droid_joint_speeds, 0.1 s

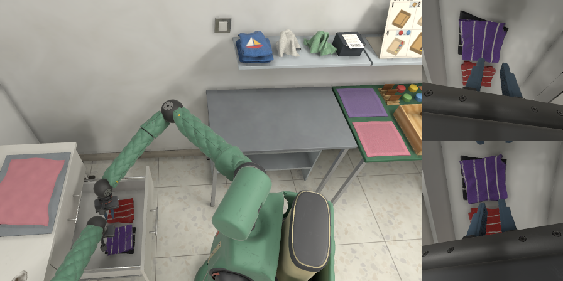R joints 89 40 -112 103 -86 56 -62, 740 -112 584, -5 27 -96, 86 49 10, 21. L joints 96 25 -121 106 81 -54 13, 712 -11 585, 10 -12 -99, 94 34 5, 28. Torso joints 456. Base. Camera 121 430 2120, 11 -60 -79, -97 -23 3

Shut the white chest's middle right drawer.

[0.15, 0.17, -0.02, 0.32, -0.12, 0.07, -0.09, 0.78, 0.21, 0.07, 0.05, 0.22, 0.18, -0.15, -0.04, 0.74, -0.003, 0.000, 0.000, 0.00]
